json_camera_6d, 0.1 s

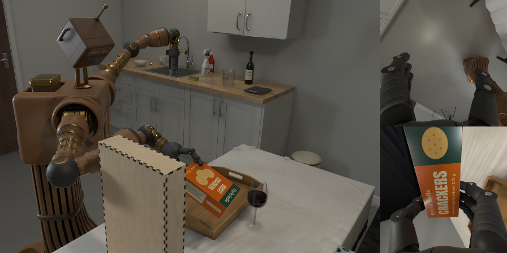R 18 160 1190, 79 56 -25, -39 78 49, 53, tips 0 -38 145, 23 32 147, 0 32 147, -23 32 146. L -111 -391 2225, -3 93 36, 9 36 -93, 126, tips 0 76 145, 23 -74 147, 0 -74 147, -23 -74 147. Camera 1618, 3 -93 -36
{"right": {"position": [0.018, 0.160, 1.190], "rotation": [-0.470, 0.287, -0.835, -0.390, 0.781, 0.488], "gripper": 0.053, "thumb": [0.000, -0.038, 0.145], "index": [0.023, 0.032, 0.147], "middle": [0.000, 0.032, 0.147], "ring": [-0.023, 0.032, 0.146]}, "left": {"position": [-0.111, -0.391, 2.225], "rotation": [0.996, -0.008, 0.092, 0.088, 0.362, -0.928], "gripper": 0.126, "thumb": [0.000, 0.076, 0.145], "index": [0.023, -0.074, 0.147], "middle": [0.000, -0.074, 0.147], "ring": [-0.023, -0.074, 0.147]}}

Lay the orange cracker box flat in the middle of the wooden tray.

{"right": {"position": [0.016, 0.186, 1.238], "rotation": [-0.336, 0.304, -0.892, -0.469, 0.767, 0.438], "gripper": 0.038, "thumb": [0.000, -0.025, 0.142], "index": [0.023, 0.025, 0.145], "middle": [0.000, 0.025, 0.145], "ring": [-0.023, 0.025, 0.145]}, "left": {"position": [-0.112, -0.390, 2.225], "rotation": [0.996, -0.008, 0.092, 0.088, 0.362, -0.928], "gripper": 0.126, "thumb": [0.000, 0.076, 0.145], "index": [0.023, -0.074, 0.147], "middle": [0.000, -0.074, 0.147], "ring": [-0.023, -0.074, 0.147]}}
